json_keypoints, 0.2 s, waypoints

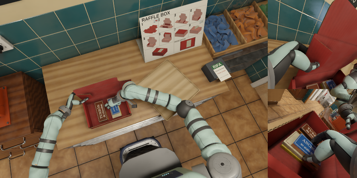R 472 74 46, 0 9 -100, 1 100 9, 41, tips 13 14 104, 18 66 105, 4 68 104. L 549 194 152, -1 -93 -38, -100 1 0, 8, tips 13 -26 103, 17 -46 105, 3 -46 104. Base. Camera 251 31 1010, 28 -10 -95, -33 -94 1
{"right": {"points": [472.2, 63.4, 165.4, 472.1, 44.3, 43.1, 472.8, 104.6, 48.7], "thumb": [12.8, 13.6, 104.4], "index": [17.7, 66.0, 105.2], "middle": [3.6, 67.5, 104.4]}, "left": {"points": [550.6, 305.7, 196.9, 535.5, 194.6, 151.9, 563.0, 194.3, 151.8], "thumb": [12.9, -25.9, 103.4], "index": [17.2, -45.7, 104.7], "middle": [2.9, -46.4, 104.1]}, "base": [0.0, 0.0, 0.000]}

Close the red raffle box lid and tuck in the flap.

{"right": {"points": [472.3, 63.5, 161.0, 472.3, 51.1, 39.4, 472.6, 96.7, 43.4], "thumb": [12.1, 39.5, 97.5], "index": [16.6, 46.1, 100.5], "middle": [3.7, 62.1, 103.4]}, "left": {"points": [547.5, 316.1, 199.0, 530.6, 206.0, 151.9, 561.3, 205.6, 151.8], "thumb": [12.9, -23.9, 103.0], "index": [17.7, -47.7, 104.1], "middle": [2.9, -48.9, 103.6]}, "base": [-0.1, 0.0, 0.000]}
